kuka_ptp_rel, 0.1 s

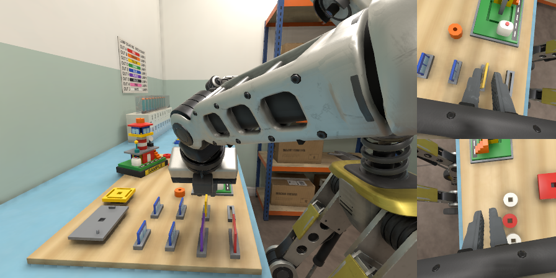R joints 88 72 -93 111 -65 72 -66, 380 -232 126, -8 49 -87, 98 17 0, 10. L joints 83 65 -101 115 -70 48 -51, 387 149 76, 2 -62 -79, -100 -3 0, 17. Torso joints 381. Base. Camera 349 543 274, 8 -97 -22, -100 -8 0

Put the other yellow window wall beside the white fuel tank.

R: PTP_REL {A1 -0.09, A2 0.00, A3 -0.05, A4 0.02, A5 -0.07, A6 -0.12, A7 -0.03}
L: PTP_REL {A1 -0.03, A2 -0.41, A3 -0.76, A4 -0.33, A5 -0.24, A6 -0.47, A7 -0.37}
SET_torso({t1 0.9})
